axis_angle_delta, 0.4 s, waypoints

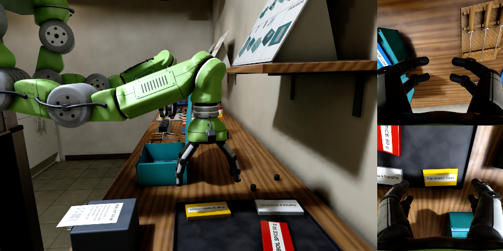R 596 -199 105, 0 0 -100, -100 -8 0, 124, tips 19 -70 147, 18 70 147, -18 70 147, -18 -70 147. L 466 351 156, 0 0 -100, 16 99 0, 39, tips 19 28 130, 18 -28 131, -18 -28 131, -18 27 131. Base. Camera 554 -778 361, 0 98 -21, 100 -1 -3

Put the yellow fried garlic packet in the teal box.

right position: 0.4 -0.2 -8.7; rotation: 0.07 -0.33 0.94 1.1; gripper: 12.3; thumb: 0.0 0.1 0.0; index: 0.0 0.0 0.0; middle: 0.0 -0.1 0.0; ring: 0.0 0.1 0.0
left position: 0.1 0.0 0.0; rotation: -0.76 0.64 -0.14 0.1; gripper: 4.0; thumb: 0.0 0.0 0.0; index: 0.0 0.0 0.0; middle: 0.0 0.0 0.0; ring: 0.0 0.0 0.0
base: 0.0 0.0 0.0
